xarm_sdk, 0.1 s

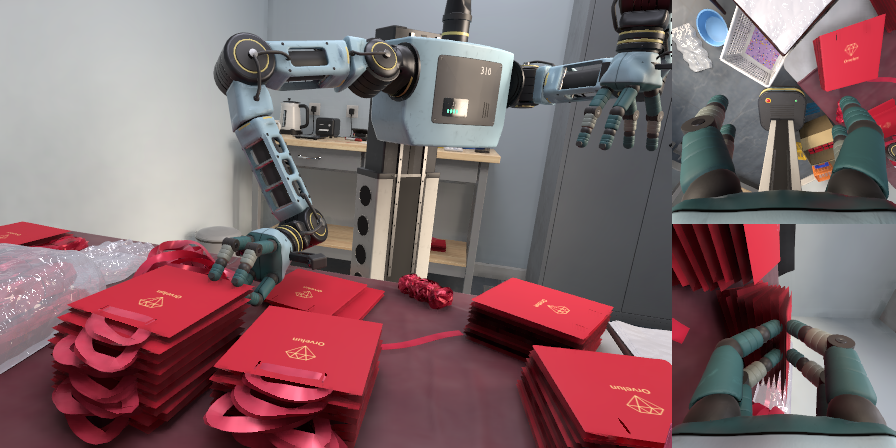R 341 -612 826, 62 -78 -11, 7 -8 99, 2, tips 19 -9 130, 19 9 130, -19 9 129, -19 -9 130. L 475 -14 1038, 0 0 -100, 0 -100 0, 112, tips 19 66 131, 19 -66 131, -19 -66 131, -19 66 131. Camera 893 -769 1057, -84 48 -25, 48 87 6
right.set_servo_cartesian([341.2, -611.9, 825.5, 96.2, 0.1, 38.5])
right.set_gripper_position(16)
right.move_thumb(18.6, -9.1, 129.8)
right.move_index(18.6, 9.2, 129.9)
right.move_middle(-18.6, 9.1, 129.5)
right.move_ring(-18.6, -9.3, 129.6)
left.set_servo_cartesian([474.7, -14.4, 1038.3, -179.9, 0.1, 0.0])
left.set_gripper_position(850)
left.move_thumb(18.6, 66.1, 131.0)
left.move_index(18.6, -66.1, 131.0)
left.move_middle(-18.6, -66.1, 131.0)
left.move_ring(-18.6, 66.2, 131.0)

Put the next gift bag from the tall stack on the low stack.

right.set_servo_cartesian([341.2, -611.5, 829.1, 95.8, 0.1, 38.5])
right.set_gripper_position(0)
right.move_thumb(18.6, 0.2, 125.9)
right.move_index(18.6, -4.7, 123.0)
right.move_middle(-18.6, -3.9, 123.5)
right.move_ring(-18.6, 4.0, 123.0)
left.set_servo_cartesian([474.8, -14.4, 1038.3, -179.9, 0.1, 0.0])
